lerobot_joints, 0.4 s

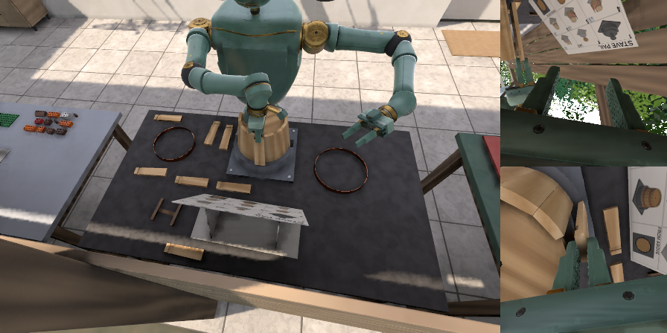R joints 103 -6 -75 64 125 -127 24, 537 76 250, 11 1 -99, 99 0 11, 11. L joints 61 91 -58 98 -27 50 59, 525 395 277, 62 -74 -26, 77 51 38, 56. Torso joints 268. Base. Camera 1078 182 943, -51 -14 -85, -17 98 -6
{"right_j1.pos": 103.4, "right_j2.pos": -6.4, "right_j3.pos": -75.3, "right_j4.pos": 63.9, "right_j5.pos": 125.4, "right_j6.pos": -127.1, "right_j7.pos": 24.0, "right_grip.pos": 10, "left_j1.pos": 60.9, "left_j2.pos": 91.3, "left_j3.pos": -57.5, "left_j4.pos": 97.8, "left_j5.pos": -27.4, "left_j6.pos": 50.4, "left_j7.pos": 59.0, "left_grip.pos": 51, "t1.pos": 267.9, "forward.pos": 0.0, "left.pos": 0.0, "turn_left.pos": 0.0}

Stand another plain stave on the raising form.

{"right_j1.pos": 103.3, "right_j2.pos": -6.1, "right_j3.pos": -75.3, "right_j4.pos": 64.2, "right_j5.pos": 125.7, "right_j6.pos": -127.1, "right_j7.pos": 24.1, "right_grip.pos": 0, "left_j1.pos": 60.9, "left_j2.pos": 91.4, "left_j3.pos": -57.5, "left_j4.pos": 97.8, "left_j5.pos": -27.4, "left_j6.pos": 50.5, "left_j7.pos": 59.0, "left_grip.pos": 51, "t1.pos": 267.9, "forward.pos": 0.0, "left.pos": -0.1, "turn_left.pos": 0.0}
